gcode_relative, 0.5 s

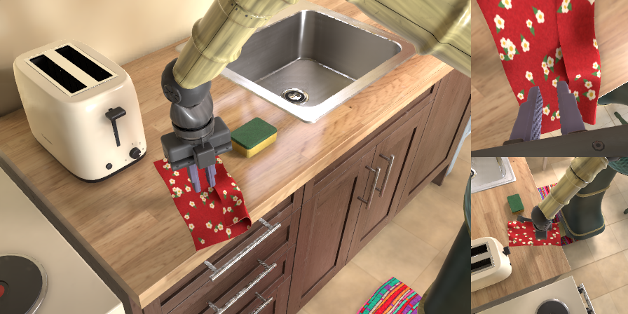R 248 -508 968, -8 3 -100, -94 33 8, 18. Camera 649 -20 1585, -53 -53 -66, -71 70 1

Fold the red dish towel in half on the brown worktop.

G91 G1 X1.4 Y-2.9 Z-41.6 A0.2 B0.3 C0.0 S33.3
